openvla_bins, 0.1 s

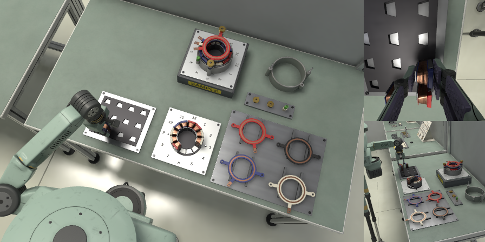R -293 26 1181, 0 31 95, -32 90 -29, 29. Base. Camera 1193, 0 -31 -95

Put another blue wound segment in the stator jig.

131 122 109 128 127 125 43 128 128 128
